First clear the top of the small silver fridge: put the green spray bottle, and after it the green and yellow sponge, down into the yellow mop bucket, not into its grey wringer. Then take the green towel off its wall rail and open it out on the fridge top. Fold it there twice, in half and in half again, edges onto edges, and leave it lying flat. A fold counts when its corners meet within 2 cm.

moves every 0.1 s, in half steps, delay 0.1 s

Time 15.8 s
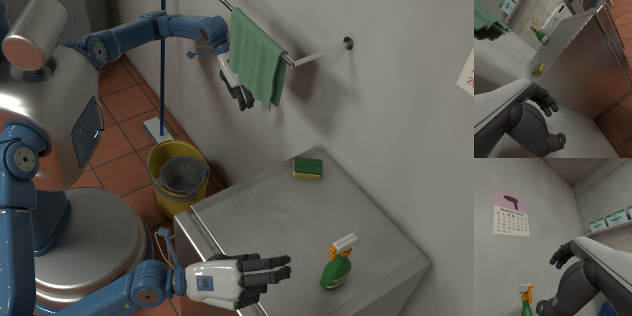C548 R529767403584535542554437445092t522510677i533623678m509623678r486557594l469555585e372830383 L516824609523597505449508585052t522470676i533397678m509397678r486443594l470444584e428815710

R551566515524512530500
R552570514524512530500
R552568514524512527500
R551570513524512527500
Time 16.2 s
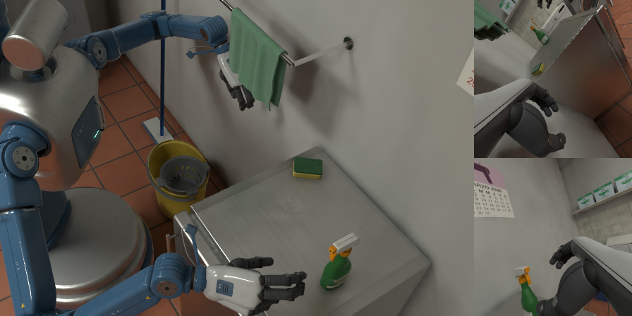C548 R538780405580542543559457432092t522510677i533623678m509623678r486557594l469555585e385837390 L516824609523597505449508585052t522470676i533397678m509397678r486443594l470444584e428815710

R551568513524512527500
R551568513523512528500
R548566512522512526500e559500531
R539554509518510522500
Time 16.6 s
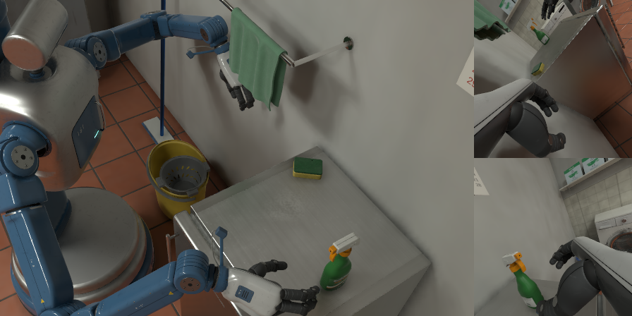C548 R550797408574550546559485421092t522510677i533623678m509623678r486557594l469555585e397840397 L516824609523597505448508585052t522470676i533397678m509397678r486443594l470444584e428815710

R526538506512508516500
R512520503506504508500
hold
hold
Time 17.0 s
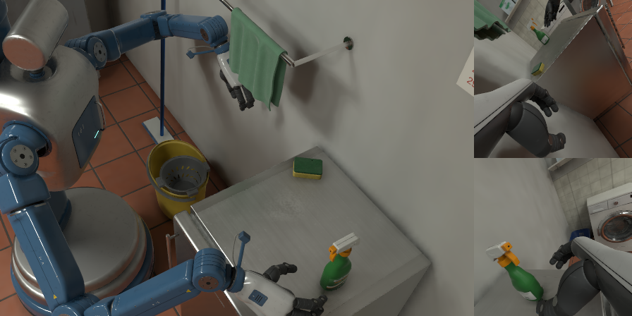C548 R557807410570553547556500417092t522510677i533623678m509623678r486557594l469555585e404840401 L516824609523597505449508585052t522470676i533397678m509397678r486443594l470444584e428815710

hold
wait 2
R500496500 L500498503
L501500502
hold
